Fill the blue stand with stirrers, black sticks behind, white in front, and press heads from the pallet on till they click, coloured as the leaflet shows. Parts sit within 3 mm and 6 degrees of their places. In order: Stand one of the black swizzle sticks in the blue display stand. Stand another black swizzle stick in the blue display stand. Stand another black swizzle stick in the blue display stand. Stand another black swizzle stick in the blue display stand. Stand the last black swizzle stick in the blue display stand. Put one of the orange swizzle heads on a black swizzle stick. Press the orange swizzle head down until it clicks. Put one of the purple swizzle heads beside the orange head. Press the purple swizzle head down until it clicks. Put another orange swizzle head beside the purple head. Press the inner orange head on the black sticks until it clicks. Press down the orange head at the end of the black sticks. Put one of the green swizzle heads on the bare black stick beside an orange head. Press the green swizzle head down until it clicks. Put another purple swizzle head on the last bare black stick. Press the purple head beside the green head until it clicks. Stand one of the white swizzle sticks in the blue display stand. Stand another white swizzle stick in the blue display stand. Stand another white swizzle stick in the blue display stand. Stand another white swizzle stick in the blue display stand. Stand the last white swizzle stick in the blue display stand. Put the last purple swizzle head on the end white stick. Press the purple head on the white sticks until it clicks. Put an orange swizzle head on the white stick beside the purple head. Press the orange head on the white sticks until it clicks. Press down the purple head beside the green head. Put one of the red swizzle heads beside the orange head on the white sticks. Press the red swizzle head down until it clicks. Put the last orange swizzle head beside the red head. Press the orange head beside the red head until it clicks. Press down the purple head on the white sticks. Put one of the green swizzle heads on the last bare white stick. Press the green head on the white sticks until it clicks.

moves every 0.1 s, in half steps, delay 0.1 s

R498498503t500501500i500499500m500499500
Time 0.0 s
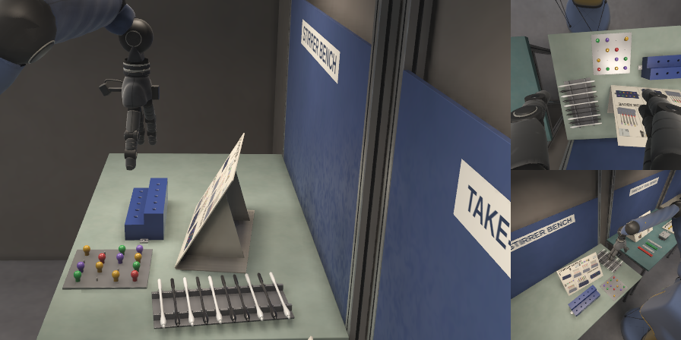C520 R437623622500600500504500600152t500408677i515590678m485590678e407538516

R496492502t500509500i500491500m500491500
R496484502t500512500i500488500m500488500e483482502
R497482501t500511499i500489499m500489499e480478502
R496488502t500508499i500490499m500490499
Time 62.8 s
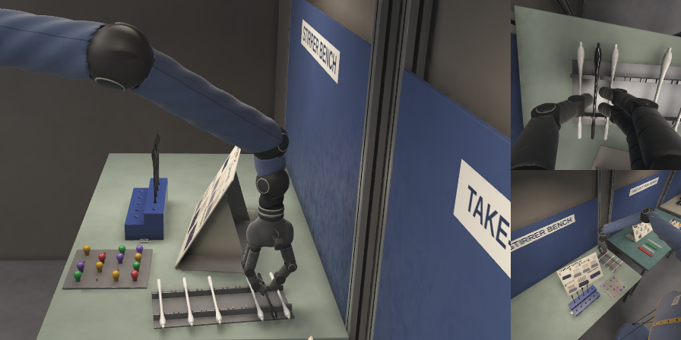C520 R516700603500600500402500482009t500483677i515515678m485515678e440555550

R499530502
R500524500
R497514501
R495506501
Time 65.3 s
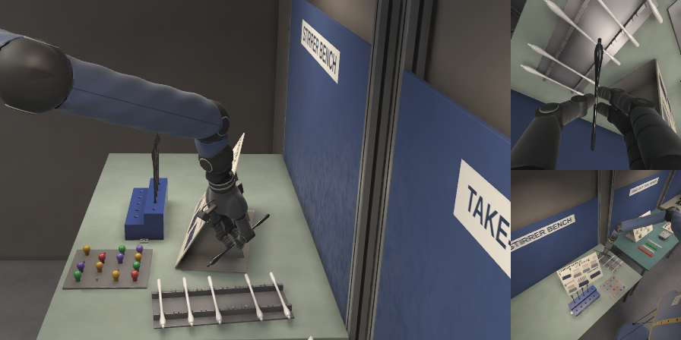C520 R492674615519590539437481576000t500488676i515511678m485511678e409556502

R420462547545560521500
R418466550546558524500
R419468553547556527500
R417472556549554531500e453506462
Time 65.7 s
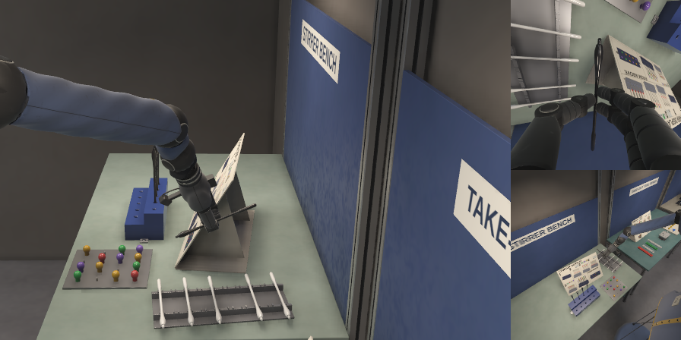C520 R476666625527579555478449583000t500488676i515511678m485511678e397559491

R420472560551550532500
R421476561552546534500
R422480564553544537500
R426482566553542537500
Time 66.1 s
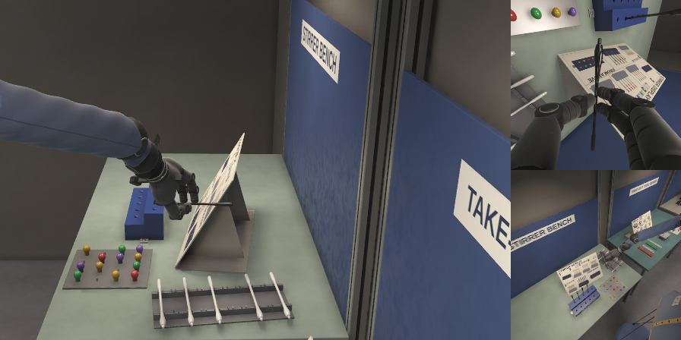C520 R460661638533564570521423561000t500488676i515511678m485511678e391562487

R426484568553540540500
R430488570556536543500
R433490572558534544500e518544522
R439494574557530546500
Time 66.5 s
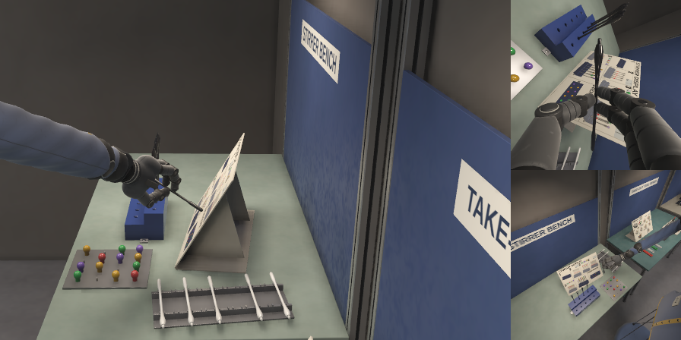C520 R446657652537546580557420519000t500488676i515511678m485511678e392569489

R444496574557526546500
R450500575557524549500
R458502573559520550500
R465506577561516551500e533592563
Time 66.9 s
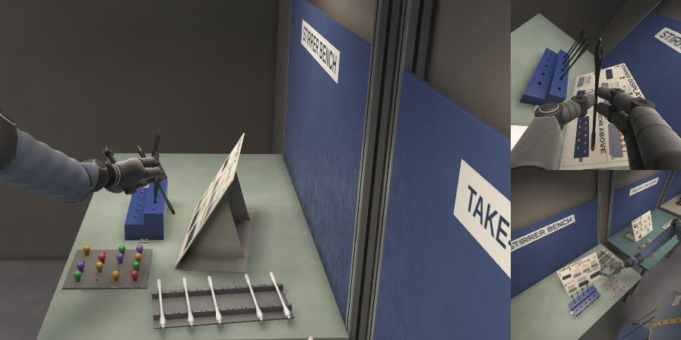C520 R436656667541526588581446479000t500488676i515511678m485511678e399584498

R470508580559512550500e533596572
R479510585551508543500e530598577
R488514585542506535500e525594577
R499516573528504523500
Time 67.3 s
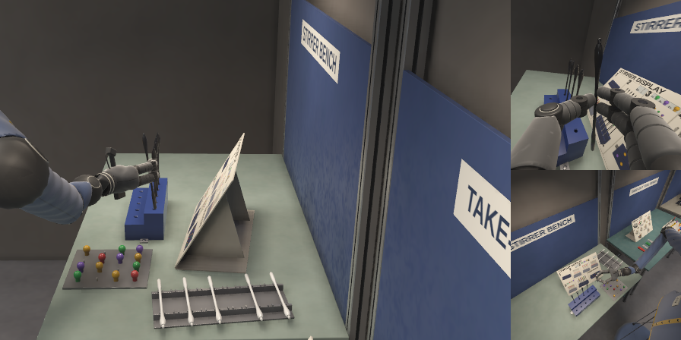C520 R432657684542506591591488459000t500488676i515511678m485511678e405603514

R505512556514502512500
R505506531507500504500
R500500512502500501500
hold
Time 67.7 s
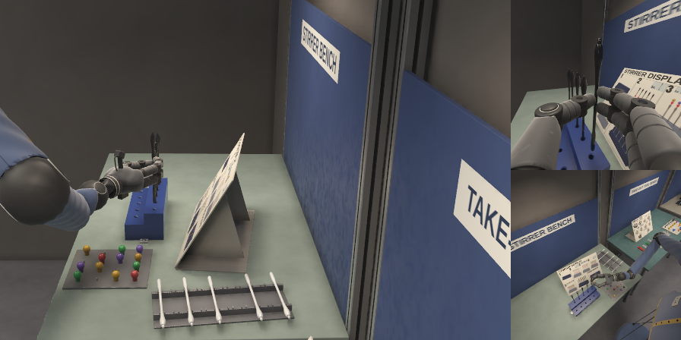C520 R433660694542500591591500458000t500488676i515511678m485511678e407609521

hold
hold
hold
R496500502
R496500502
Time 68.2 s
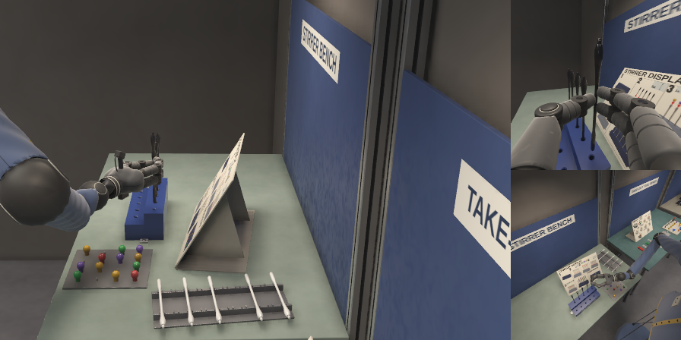C520 R433659694542500591591500458000t500488676i515511678m485511678e408610521

hold
hold
R496510502
R496524502
R496528502
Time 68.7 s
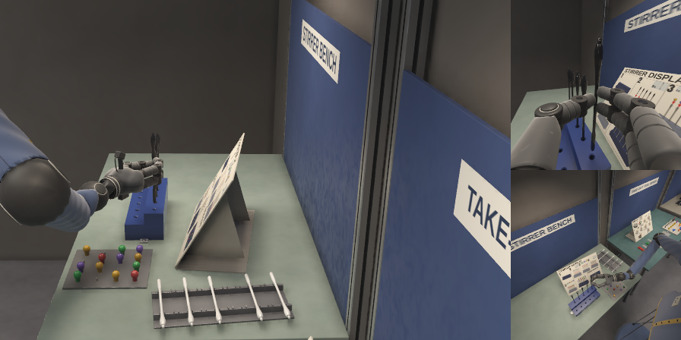C520 R433661694542500591591500458000t500488676i515511678m485511678e407611522

R497522501
R497524501e500508507
R497532501e501510510
R499536502
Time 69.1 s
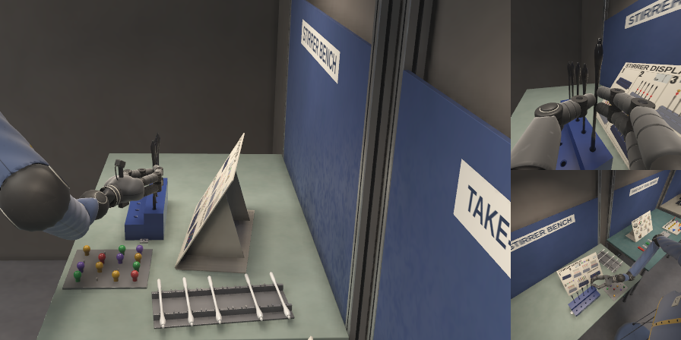C520 R433668694542500591591500458000t500488676i515511678m485511678e407614524

R499538502
R496530502
R497520501
R497508501
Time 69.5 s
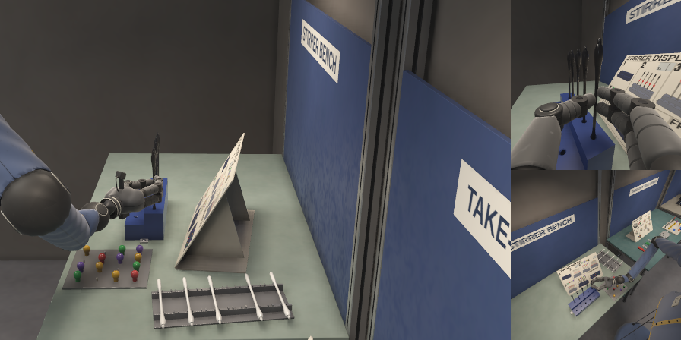C520 R433675694542500591591500458000t500488676i515511678m485511678e406617525

hold
hold
hold
Rt500508497i500493498m500493497
Rt500499500i500499500m500499500
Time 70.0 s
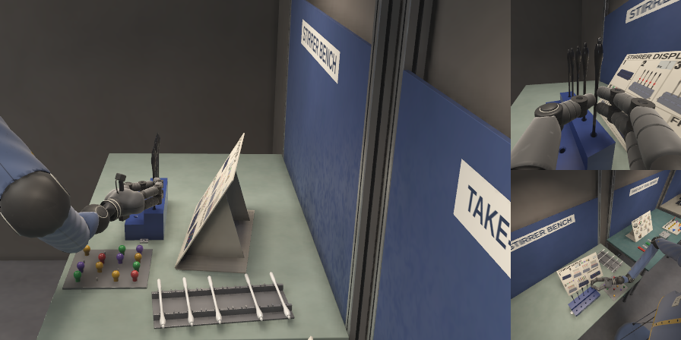C520 R433675694542500591591500458000t500488676i515511678m485511678e406618526

Rt500499500i500501500m500502500
Rt500498500i500503500m500503500
Rt500497500i500504500m500504500
Rt500495500i500505500m500505500
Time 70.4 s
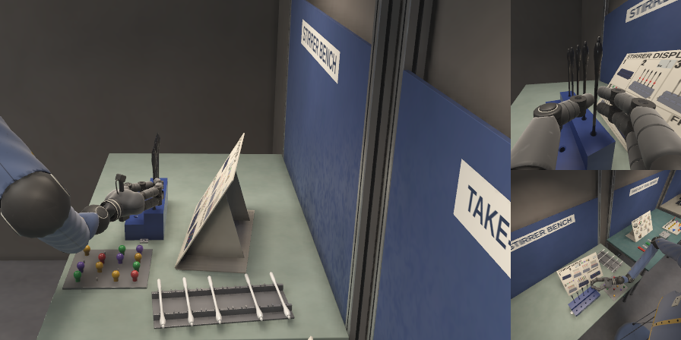C520 R433676694542500591591500458005t500486677i515513678m485513678e406618526

hold
Ri500503500
hold
hold
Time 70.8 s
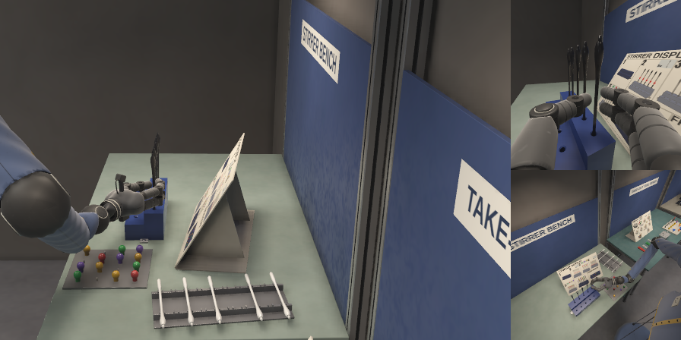C520 R433676694542500591591500458014t500481677i515517678m485518678e406618525

R494496490498500499500
R485496470497500498500
R476494449484498491500e490456453
R472492433465498480500e492424433
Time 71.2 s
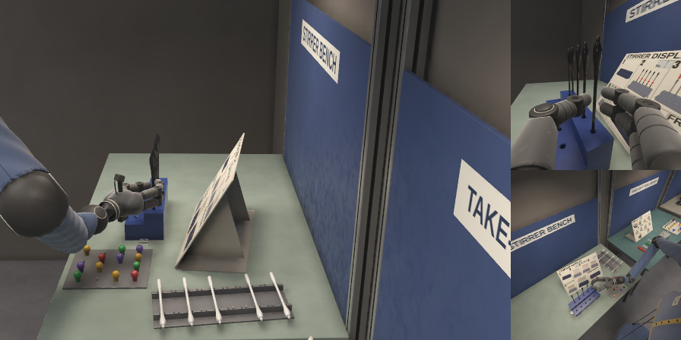C520 R431676690542502591591498458015t500481677i515518678m485518678e404614520

R473486422448494470500t500497500i500503500m500503500e491398419
R473482418437488466500e485382413
R474480416432482466500t500497500e478376414
R476480413430476465500e469376418
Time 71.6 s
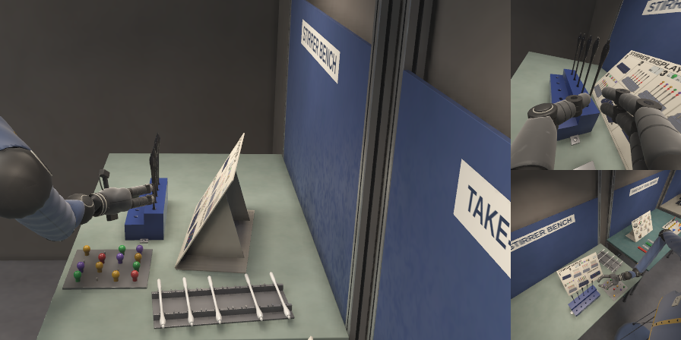C520 R426674673541527587588465470019t500478677i515520678m485520678e401592504

R479482412431472467500e464384426
R483484409432468470500
R484488410433462473500
R489494415432458477500
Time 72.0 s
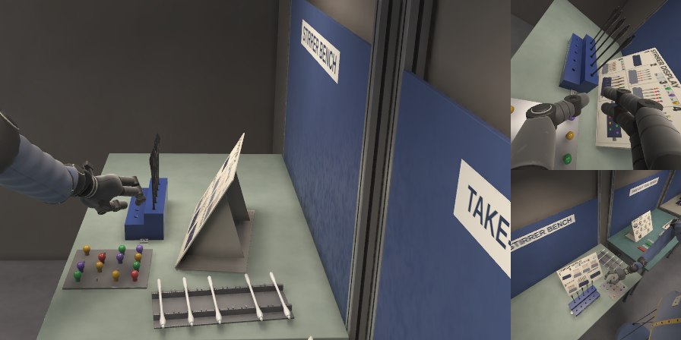C520 R422672654535557574579439510021t500477677i515521678m485521678e394572491

R492502422433454480500
R497512429434450483500
R499522437435446488500e552468534
R501530445438442492500
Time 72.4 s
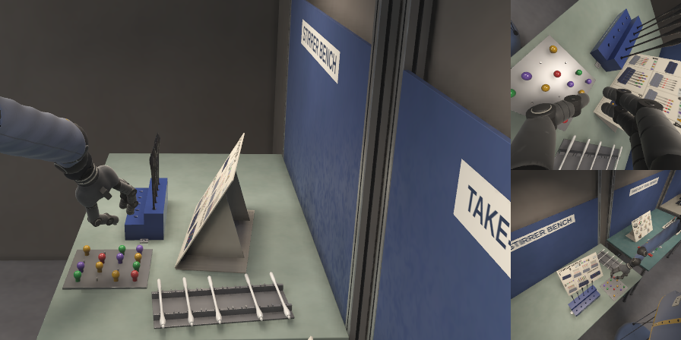C520 R420674638524582552557444560021t500477677i515521678m485521678e396563492

R503538454440440496500
R502546464442440501500
R501550473444440505500e608500617
R501554482449444508500e604502624
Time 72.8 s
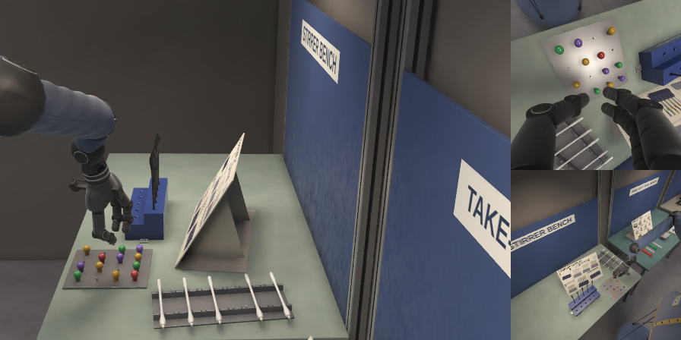C520 R420684627510596524522474594021t500477677i515521678m485521678e414562509

R500554488460454509500e582508607
R500550493473468507500e555514585
R498536496484480504500e532514553
R497516498492492502500
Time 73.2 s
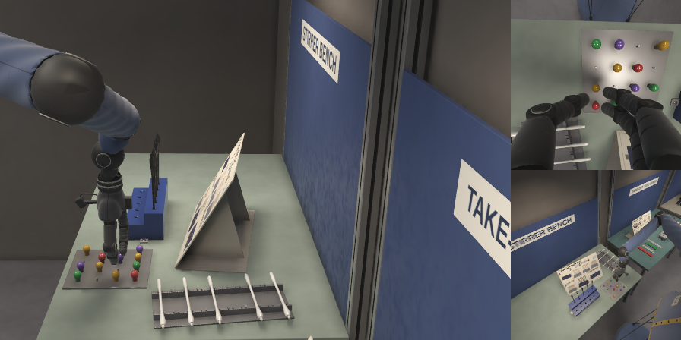C520 R420695624501600503494498600021t500477677i515521678m485521678e427564525

hold
hold
R498498503498500499500
hold
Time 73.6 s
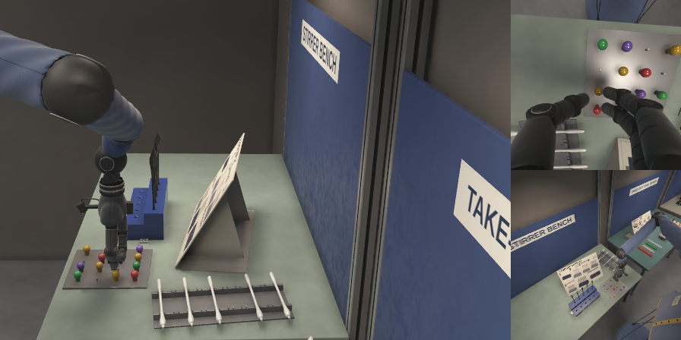C520 R420696624500600500492500600021t500477677i515521678m485521678e428565527

hold
R498524503
R495548504
R494548503
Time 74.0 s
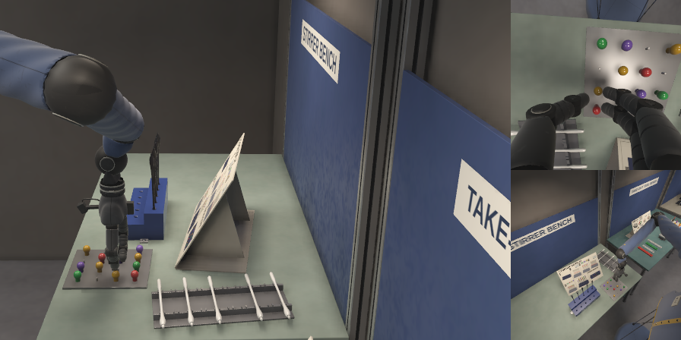C520 R420700624500600500492500600021t500477677i515521678m485521678e428568529

R496530502
R496514502
R497506501t500504500i500496500m500496500
Rt500505500i500495500m500495500
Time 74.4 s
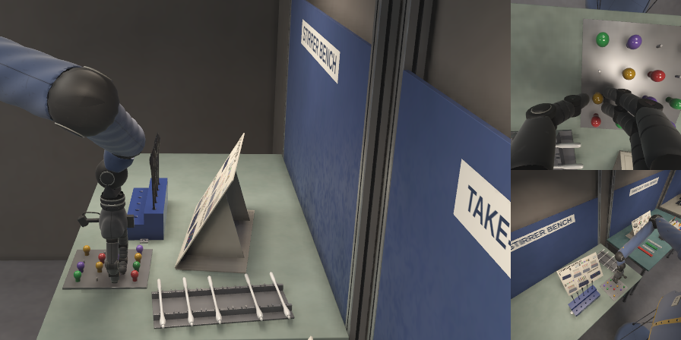C520 R420707624500600500492500600021t500477677i515521678m485521678e428571530

Rt500505500i500495500m500495500
Rt500505500i500495500m500495500
Rt500505500i500495500m500495500
Rt500500499i500499500m500495500
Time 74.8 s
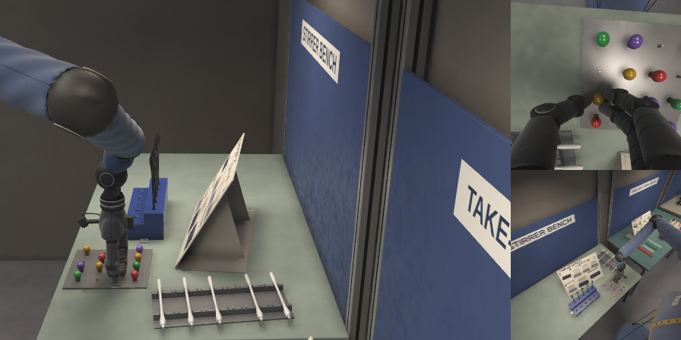C520 R420707624500600500492500600010t500483677i515516679m485515678e428571530

Rt500503499i500498499m500498499
Rt500504498i500497498
Ri500498499
R497494501
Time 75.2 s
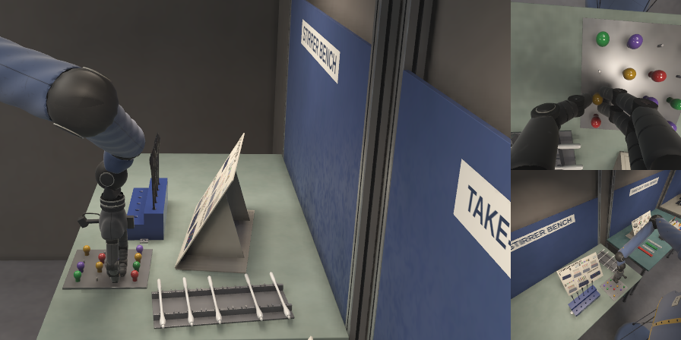C520 R420707624500600500492500600009t500483677i515515678m485514678e428571530

R497488501t500503499
R496472502
R497452505e500474493
R497428517e505462499
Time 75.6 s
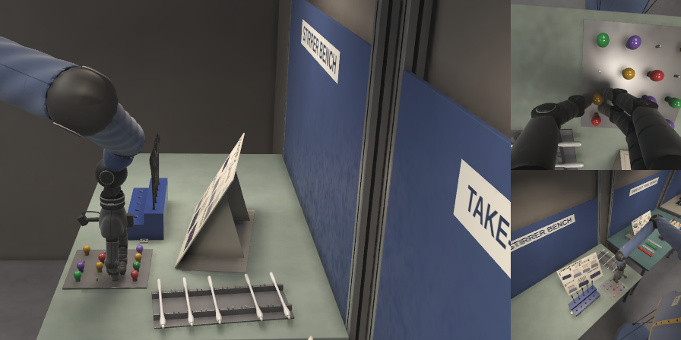C520 R420703624500600500492500600009t500483676i515515678m485514678e428568529

R500410532e513456510
R499400555e525456537
R500396576e537450560
R503400592e542450575
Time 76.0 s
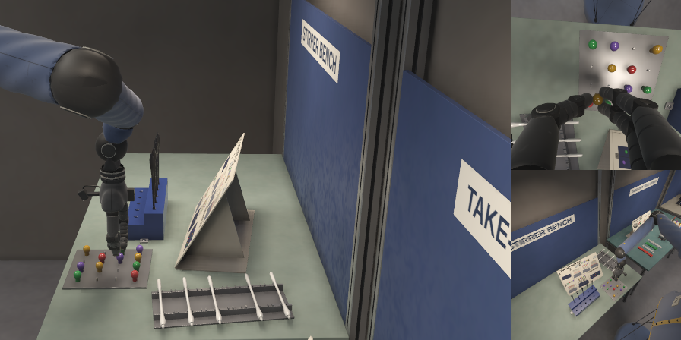C520 R420685632501600501492499600009t500483676i515515678m485514678e433558536

R502406598e542452584
R501412602
R502416605
R504420610e533452599
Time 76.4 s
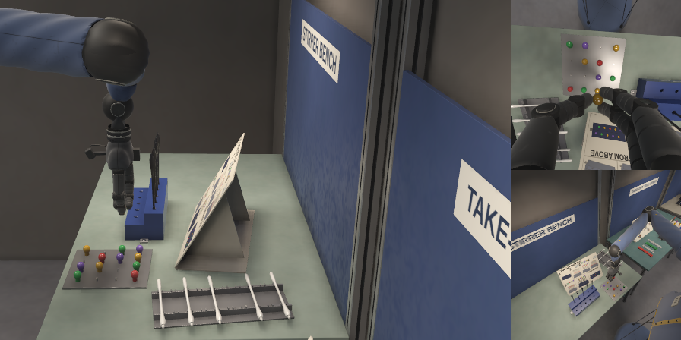C520 R421666653500600500492500600009t500483676i515515678m485514678e442548556

R505424611e527452601
R506426614e522456602
R506434614e517462599
R509436618e512462604
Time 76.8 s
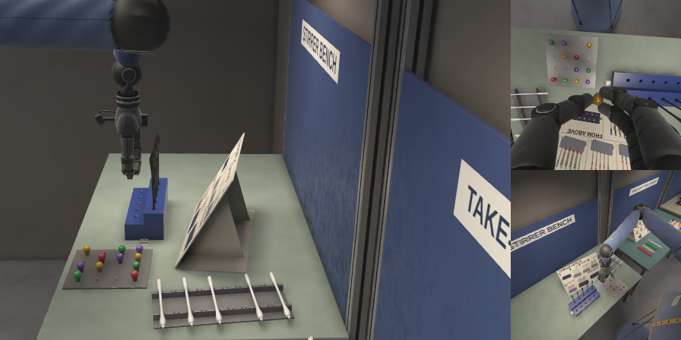C520 R423650676500600500492500600009t500483676i515515678m485514678e447538579

R509440618e507460605
R510446616e498424605
R510454616e484386613
R512458620e467360622
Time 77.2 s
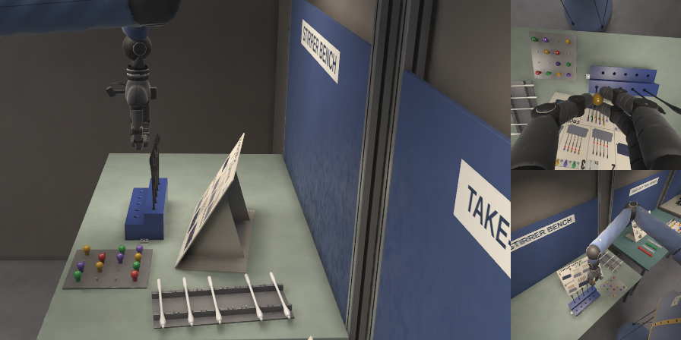C520 R426639700500600499492501600009t500483676i515515678m485514678e446522604

R513464623e463394622
R517474627e471454615
R520488627e480498608
R520504618e482518600
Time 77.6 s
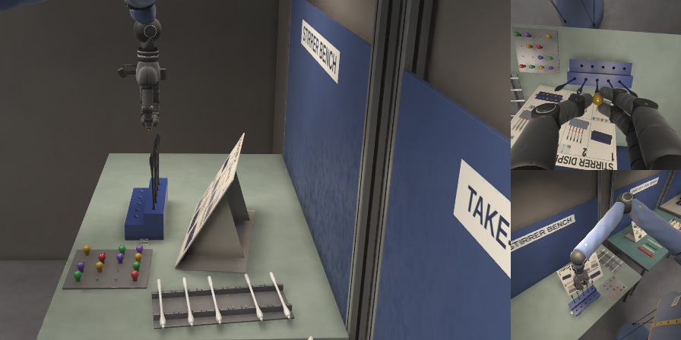C520 R429633726500600499492501600009t500483676i515515678m485514678e440508630

R516520606e483530594
R508532578e487532571
R502532552
R499520525
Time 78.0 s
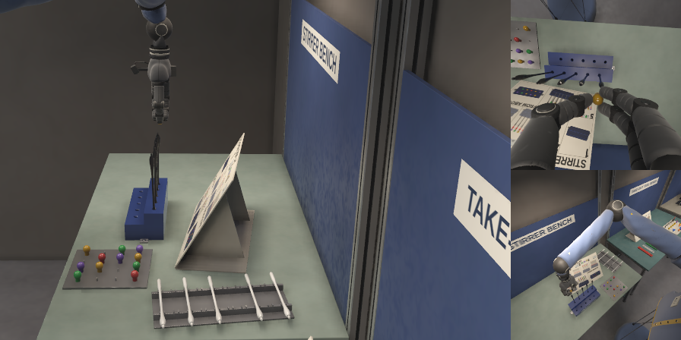C520 R433637746500600499492501600009t500484676i515515678m485514678e436513647

R498508508
hold
hold
hold
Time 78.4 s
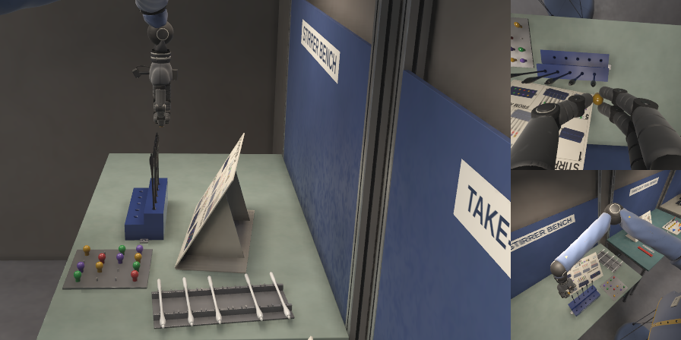C520 R434639748500600500492500600009t500484676i515515678m485514678e436514647

R483504493
R474510485
R477512484
R489508491
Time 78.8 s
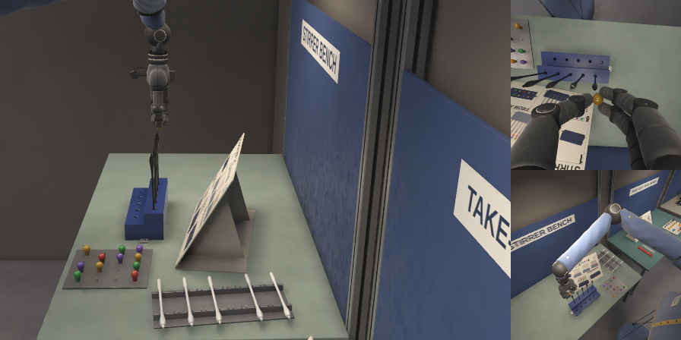C520 R431641746501600500492500600009t500484676i515515678m485514678e437515646

R497508498
R501508503
R501508503
R501508503
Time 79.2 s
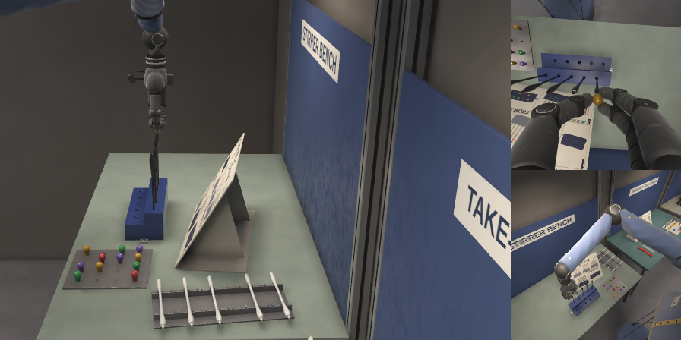C520 R430643746500600500492500600009t500484676i515515678m485514678e438516646

hold
hold
R496496500
R496494502
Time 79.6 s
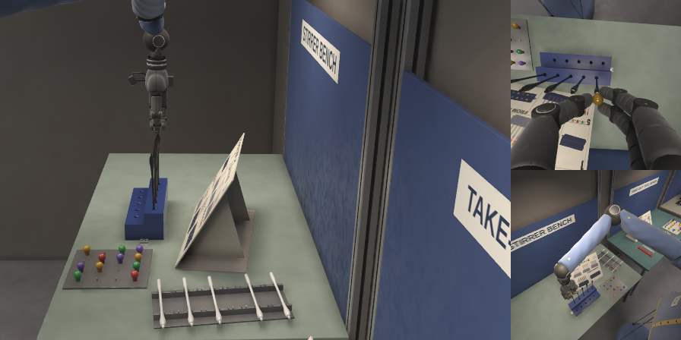C520 R431644746500600500492500600009t500484676i515515678m485514678e438517646

R495494509
R495494513
R496496511
hold
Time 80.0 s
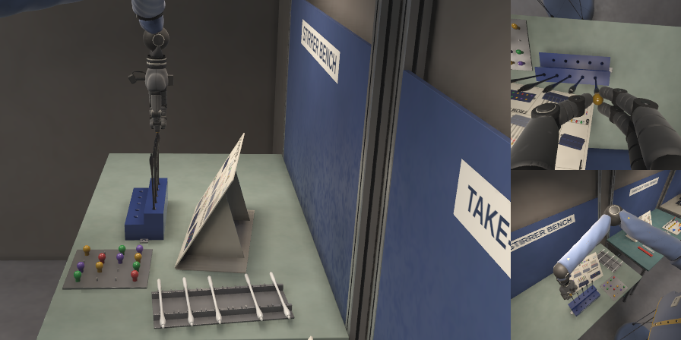C520 R431643747500600500492500600009t500484676i515515678m485514678e437517647

R497498501
hold
hold
hold
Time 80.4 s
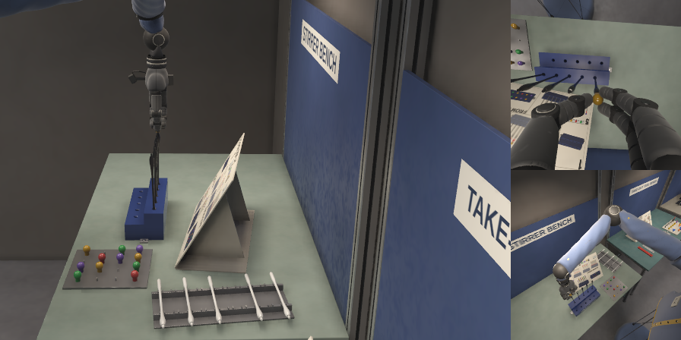C520 R431643747500600500492500600009t500484676i515515678m485514678e437517647

R496500502t500505498i500496498m500496498
R497504501t500508497i500493497m500493497
R497502494t500509496i500492497
R496500486t500507497i500495498m500495498
Rt500502500i500499500m500499500
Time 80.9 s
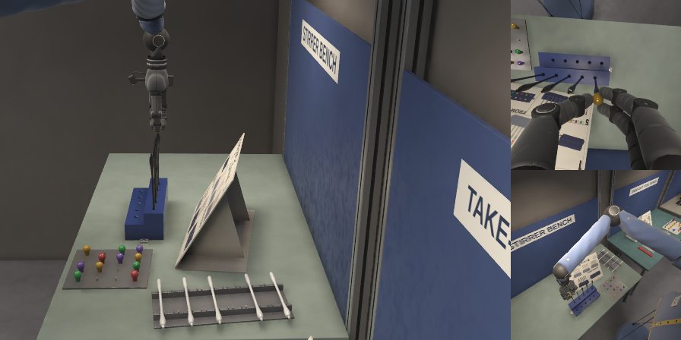C520 R431644746500600500492500600007t500484676i515514678m485513677e438517646

Rt500498500i500501500m500501500
Rt500497500i500503500m500503500
Rt500497500i500503500m500503500
Rm500503500
